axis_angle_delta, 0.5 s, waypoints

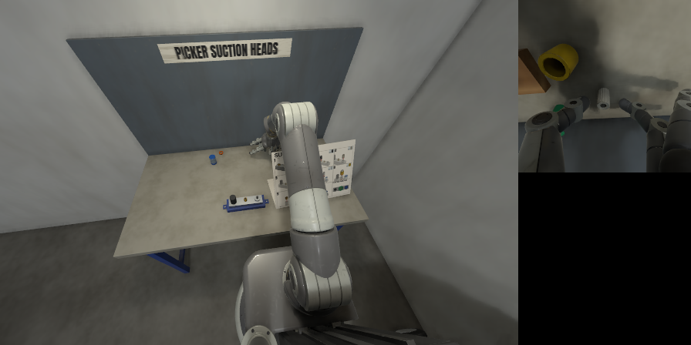R 807 -22 39, 32 -5 -95, 14 99 0, 50, tips 0 -38 176, 30 122 159, 0 35 178, -30 124 157. Base. Head -7 52. Camera 15 148 818, 62 -8 -78, -12 -99 0

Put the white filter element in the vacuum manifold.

position: 0.0 -0.1 -0.2; gripper: 4.1; thumb: 0.0 0.5 0.0; index: 0.0 0.3 -0.3; middle: 0.0 -0.5 0.0; ring: 0.0 0.0 0.0
base: 0.0 0.0 0.0
